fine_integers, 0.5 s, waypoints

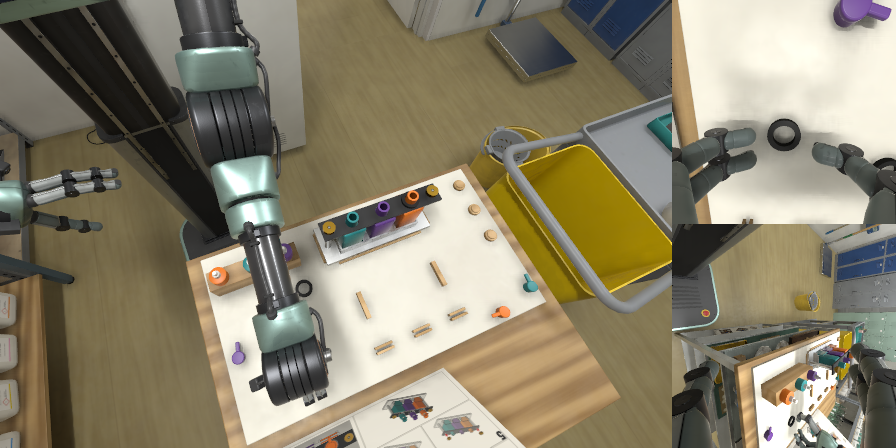R 189 -78 195, -3 76 -65, 1 65 76, 126, tips 0 -75 146, 12 74 147, -12 74 147. L 571 137 40, -1 0 -100, -100 6 1, 48, tips 0 33 129, 12 -32 131, -12 -32 131. Base. Camera 568 173 692, -32 21 -92, 43 90 5
18908,-7770,19543,69,-28239,-12954,12610,0,-7494,14556,1152,7371,14671,-1151,7372,14670,57102,13745,4049,21515,-22766,-182,4822,0,3326,12942,1152,-3231,13117,-1151,-3181,13080,0,0,0

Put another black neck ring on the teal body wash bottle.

18823,-7703,19565,79,-28254,-12936,12610,0,-7487,14560,1152,7360,14675,-1151,7360,14675,57084,13829,1301,21585,-22852,24,4860,0,3394,13018,1151,-3175,13107,-1152,-3191,13072,-18,16,2
